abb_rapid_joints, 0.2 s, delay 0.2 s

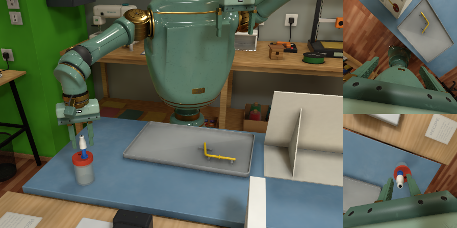R joints 72 54 -48 64 111 -125 45, 547 -496 956, 1 0 -100, 3 -100 0, 36. L joints 134 24 -88 111 -91 115 -130, 343 59 1194, 0 0 -100, 0 -100 0, 110. Torso joints 313. Base. Camera 1391 -465 1421, -87 24 -43, 27 96 -1
T_ROB_R: MoveAbsJ [72.1,54.1,-48.5,64.4,111.4,-125.1,44.6], vmax, fine, tool0;
T_ROB_R: g_MoveTo 35.6;
T_ROB_L: MoveAbsJ [133.9,24.4,-87.9,110.7,-91.5,114.9,-129.9], vmax, fine, tool0;
T_ROB_L: g_MoveTo 110.0;
Set_torso [313.3];
Set_base [0.0,0.0,0.0];

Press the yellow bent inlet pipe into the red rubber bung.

T_ROB_R: MoveAbsJ [77.3,55.0,-51.0,67.9,118.7,-132.2,53.7], vmax, fine, tool0;
T_ROB_R: g_MoveTo 38.6;
T_ROB_L: MoveAbsJ [133.8,24.5,-87.9,110.8,-91.5,114.8,-129.8], vmax, fine, tool0;
Set_base [-0.1,0.0,0.0];
